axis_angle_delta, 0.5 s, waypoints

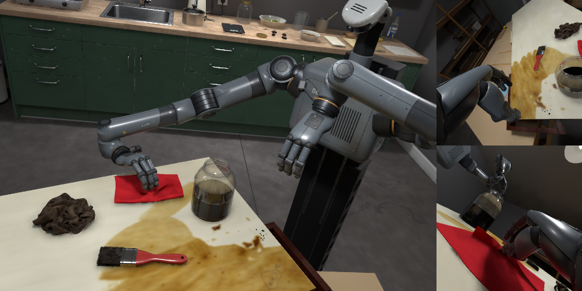R 567 -324 947, 9 81 -57, 6 57 82, 11, tips 17 33 123, 25 61 125, 6 60 125, -14 62 121. L 440 47 1188, -1 0 -100, -100 -5 1, 58, tips 17 -10 124, 27 -84 125, 6 -84 125, -16 -84 121. Camera 1177 343 1684, -69 -49 -53, -65 75 14

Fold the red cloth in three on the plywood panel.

right position: -0.1 -0.2 0.1; gripper: 2.5; thumb: 0.0 -0.8 0.0; index: 0.1 0.8 -0.1; middle: 0.0 0.9 0.0; ring: 0.0 0.7 0.0
left position: 0.0 0.0 0.0; gripper: 5.8; thumb: 0.0 0.0 0.0; index: 0.0 0.0 0.0; middle: 0.0 0.0 0.0; ring: 0.0 0.1 0.0
